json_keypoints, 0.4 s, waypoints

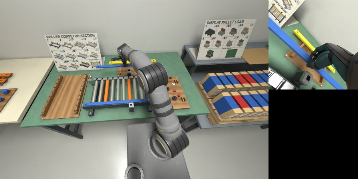R 615 185 942, -2 -1 -100, 100 -1 -2, 16, tips 12 24 106, 19 53 104, 3 53 103. Base. Camera 12 154 1466, 57 -4 -82, -7 -100 0
{"arm": {"points": [617.3, 186.4, 1062.0, 596.9, 185.6, 942.4, 632.7, 185.3, 941.7], "thumb": [11.8, 24.4, 105.6], "index": [18.9, 52.7, 104.1], "middle": [3.1, 53.0, 103.2]}, "base": [0.0, 0.0, 0.000]}

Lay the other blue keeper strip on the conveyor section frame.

{"arm": {"points": [547.4, 241.7, 1077.5, 531.1, 241.0, 958.1, 552.2, 240.6, 957.1], "thumb": [12.0, 34.8, 103.2], "index": [18.5, 48.2, 102.8], "middle": [3.3, 48.2, 100.7]}, "base": [0.0, -0.2, 0.000]}
